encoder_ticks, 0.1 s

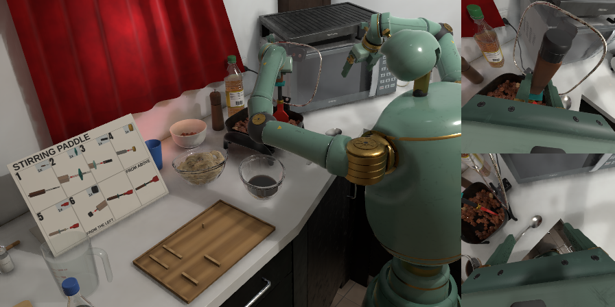R joints 127 46 -77 123 145 -136 -38, 441 -202 1194, 48 -12 -87, -26 -96 -1, 98. L joints 99 17 -62 76 97 -72 26, 657 -25 1190, 52 -64 -56, -78 -63 0, 26. Torso joints 289. Base. Camera -498 1089 1801, 69 -51 -51, -63 -77 -8
3490,2570,1168,3442,3699,496,1612,98,3177,2244,1342,2913,3155,1224,2344,26,289,0,0,2048

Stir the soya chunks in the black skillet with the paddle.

3490,2570,1168,3442,3700,495,1612,98,3164,2240,1373,2880,3237,1204,2228,0,289,0,0,2048
